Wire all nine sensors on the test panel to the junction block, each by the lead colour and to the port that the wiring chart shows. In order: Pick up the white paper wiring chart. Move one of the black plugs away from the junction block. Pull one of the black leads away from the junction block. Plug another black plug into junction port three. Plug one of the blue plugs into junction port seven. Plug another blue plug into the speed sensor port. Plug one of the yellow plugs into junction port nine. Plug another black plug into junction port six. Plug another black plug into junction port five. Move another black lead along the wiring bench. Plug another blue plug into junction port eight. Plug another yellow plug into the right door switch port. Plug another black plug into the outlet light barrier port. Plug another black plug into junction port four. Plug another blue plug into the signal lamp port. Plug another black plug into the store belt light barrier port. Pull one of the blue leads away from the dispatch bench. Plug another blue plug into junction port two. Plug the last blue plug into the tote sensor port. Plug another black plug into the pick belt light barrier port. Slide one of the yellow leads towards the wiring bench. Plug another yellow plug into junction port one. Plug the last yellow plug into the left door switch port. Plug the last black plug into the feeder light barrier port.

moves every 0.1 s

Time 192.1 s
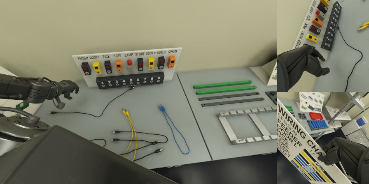C554 R690566214484598490581519556000t512534604i517544605m503543604r489540602l477541592e611528176 L421625336478597512452500412014t512479605i513442605m506463562r492466556l482467550e384524280 E523554

hold
hold
hold
hold
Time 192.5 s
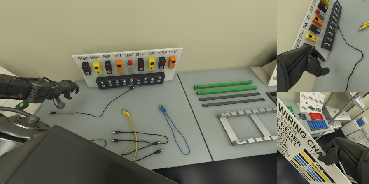C554 R690566214484598490581519556000t512534604i517544605m503543604r489540602l477541592e611528175 L421625336479597512452500412014t512479605i513442605m506463562r492466556l482467550e385524279 E523554

hold
hold
L498500500
L500501501500501500500
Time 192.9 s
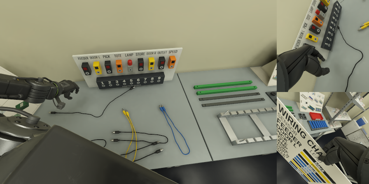C554 R690566214484598490581519556000t512534604i517544605m503543604r489540602l477541592e611528175 L421625336479597512452500412014t512479605i513442605m506463562r492466556l482467550e385524280 E523554

L507504504501505502500
L516509508503511503500
L527515513505519506500
L535520518507525507500
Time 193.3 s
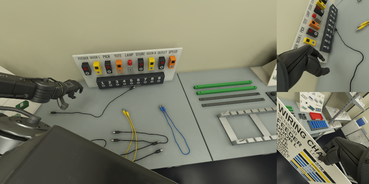C554 R690566214484598490581519556000t512534604i517544605m503543604r489540602l477541592e611528175 L426628338477596517443501418014t512479605i513442605m506463562r492466556l482467550e384528283 E523554

L540523521509529508500
L543525523510531507500
L543525523511531507500
L543524522511531506500
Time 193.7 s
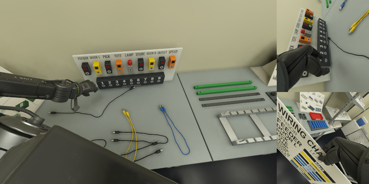C554 R690566214484598490581519556000t512534604i517544605m503543604r489540602l477541592e611528175 L440636346477591535418501443014t512479605i513442605m506463562r492466556l482467550e384544291 E523554

L542524522512531505500
L542524523512531504500
L542525523513531502500
L542525524513531501500
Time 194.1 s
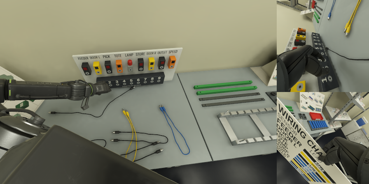C554 R690566214484598490581519556000t512534604i517544605m503543604r489540602l477541592e611528175 L453643353486585551404502471014t512479605i513442605m506463562r492466556l482467550e387563294 E523554

L542525524513532500500
L542524524513532499500
L542523525514531498500
L539522524513530497500
